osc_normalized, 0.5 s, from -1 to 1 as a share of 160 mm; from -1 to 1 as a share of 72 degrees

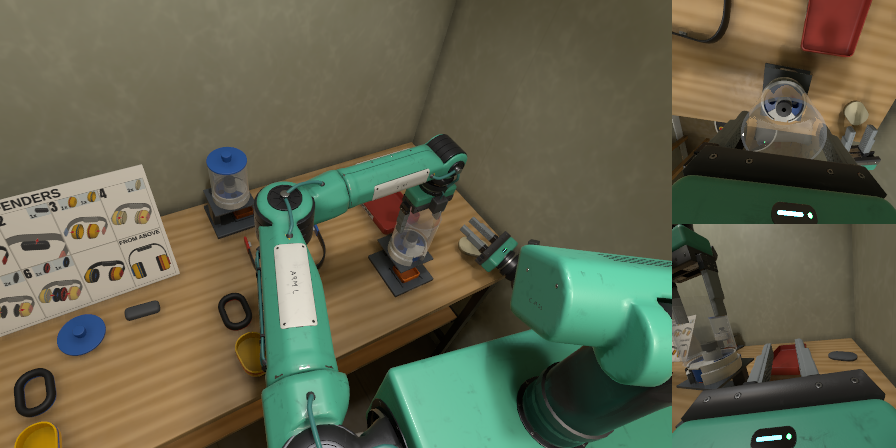R 570 -334 142, 88 45 18, 45 -89 0, 33. L 565 -157 217, 0 0 -100, 19 -98 0, 100. Base. Camera 10 311 995, 58 -26 -77, -29 -95 10

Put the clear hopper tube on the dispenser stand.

[0.000, 0.000, 0.000, 0.000, 0.000, 0.000, 0.40, 0.004, 0.003, -0.024, 0.000, 0.000, 0.000, -0.70, 0.000, 0.000, 0.000]
